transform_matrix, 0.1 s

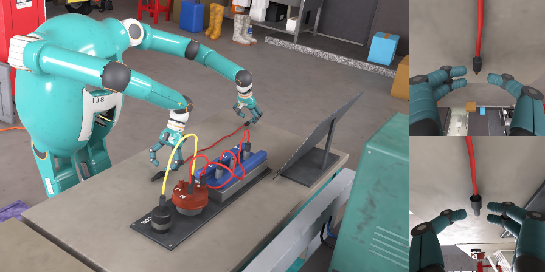R 421 -8 35, 0 -41 -91, 100 1 -1, 33, tips 0 -26 130, 12 24 131, -12 24 131. L 426 591 33, -1 40 -92, -100 1 1, 33, tips 0 26 129, 12 -24 130, -12 -24 131. Base. Camera 1305 -1166 922, -47 76 -45, 82 57 10
right matrix: -0.014 1.000 0.000 0.421 0.912 0.013 -0.410 -0.008 -0.410 -0.006 -0.912 0.035; gripper: 0.033; thumb: 0.000 -0.026 0.130; index: 0.012 0.024 0.131; middle: -0.012 0.024 0.131
left matrix: -0.017 -1.000 -0.005 0.426 -0.916 0.014 0.400 0.591 -0.400 0.012 -0.916 0.033; gripper: 0.033; thumb: 0.000 0.026 0.129; index: 0.012 -0.024 0.130; middle: -0.012 -0.024 0.131
base: 0.000 0.000 0.000

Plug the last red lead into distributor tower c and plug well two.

right matrix: -0.018 1.000 0.003 0.421 0.912 0.017 -0.409 -0.007 -0.409 -0.005 -0.913 0.017; gripper: 0.032; thumb: 0.000 -0.026 0.131
left matrix: -0.016 -1.000 -0.004 0.426 -0.916 0.013 0.402 0.591 -0.402 0.010 -0.916 0.016
